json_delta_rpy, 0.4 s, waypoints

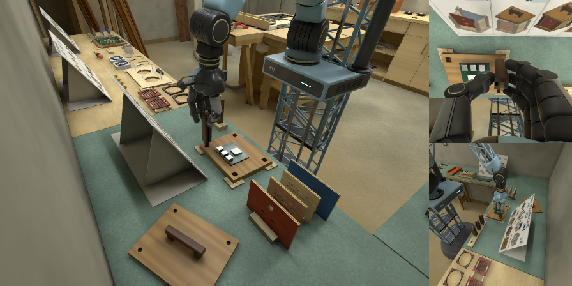R 619 120 146, 1 -4 -100, 2 -100 4, 21, tips 0 -22 176, 30 16 177, 0 22 179, -30 16 177. Base. Camera 949 692 554, -42 -67 -62, -85 52 2

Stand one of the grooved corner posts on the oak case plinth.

{"arm": {"position": {"x": 0.0, "y": 0.0, "z": -4.0}, "rotation": {"roll": 0.1, "pitch": 0.0, "yaw": 0.1}, "grip": 0.04, "thumb": {"thumb_x": 0.0, "thumb_y": 4.9, "thumb_z": -1.7}, "index": {"index_x": 0.0, "index_y": -0.3, "index_z": 0.3}, "middle": {"middle_x": 0.0, "middle_y": -7.8, "middle_z": -2.5}, "ring": {"ring_x": 0.0, "ring_y": -0.3, "ring_z": 0.3}}, "base": {"forward": 0.5, "left": 0.0, "turn_left": 0.0}}
